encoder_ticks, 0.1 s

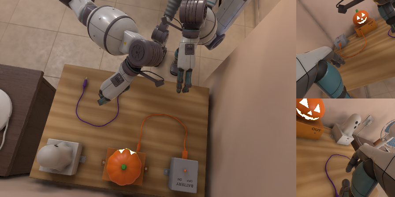R joints 87 29 -62 110 18 -115 80, 745 -103 58, 1 -16 -99, 86 -50 9, 11, tips 24 36 133, 26 81 135, 9 54 93. L joints 37 -1 -28 141 -39 -111 30, 543 101 62, 14 8 -99, -87 -46 -17, 119, tips 21 14 152, 30 -130 154, 6 -130 154. Torso joints 366. Base. Camera 935 65 793, -31 -5 -95, -41 91 9
3037,2377,1341,3297,2255,741,2957,11,24,36,133,26,81,135,9,54,93,2474,2038,1729,3653,1609,782,2394,119,21,14,152,30,-130,154,6,-130,154,366,0,0,2048

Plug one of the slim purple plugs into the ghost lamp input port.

3130,2426,1232,3290,2385,731,3151,11,24,36,133,26,81,135,9,54,94,2473,2038,1729,3653,1610,783,2395,119,21,14,152,30,-130,154,6,-130,154,367,0,0,2048
